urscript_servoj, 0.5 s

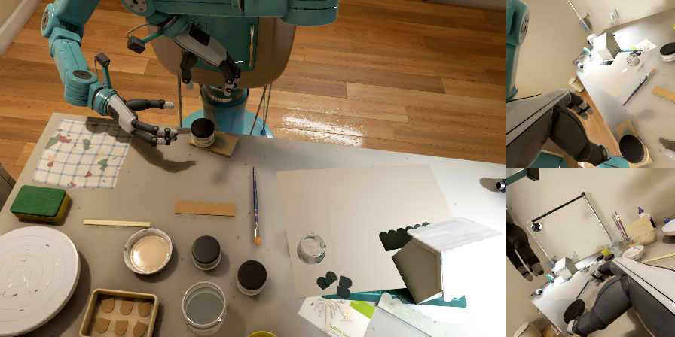R joints 6 41 -16 125 102 -38 15, 393 -78 848, -25 94 -21, 96 27 7, 79, tips 15 0 125, 21 94 126, 4 93 125. L joints 126 -7 -97 99 -62 115 12, 369 12 942, -1 2 -100, -1 -100 -2, 66, tips 15 -6 124, 21 -88 125, 4 -87 126. Torso joints 181. Camera 926 113 1485, -55 1 -83, -9 99 8
servoj([0.1118, 0.7227, -0.2874, 2.1760, 1.7767, -0.6546, 0.2625]) # right
rq_move(46) # right
set_thumb([0.015, 0.000, 0.125]) # right
set_index([0.021, 0.094, 0.126]) # right
set_middle([0.004, 0.093, 0.125]) # right
servoj([2.1954, -0.1144, -1.6890, 1.7274, -1.0778, 2.0141, 0.2170]) # left
rq_move(80) # left
set_thumb([0.015, -0.006, 0.124]) # left
set_index([0.021, -0.088, 0.125]) # left
set_middle([0.004, -0.087, 0.126]) # left
set_torso([0.181])

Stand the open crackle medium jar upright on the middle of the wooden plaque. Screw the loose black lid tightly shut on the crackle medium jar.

servoj([0.0946, 0.7432, -0.2325, 2.1645, 1.8428, -0.6872, 0.2271]) # right
rq_move(47) # right
servoj([2.1607, -0.1319, -1.7193, 1.7173, -1.1152, 1.9870, 0.2180]) # left
rq_move(65) # left
set_thumb([0.015, -0.003, 0.124]) # left
set_index([0.021, -0.091, 0.125]) # left
set_middle([0.004, -0.090, 0.126]) # left
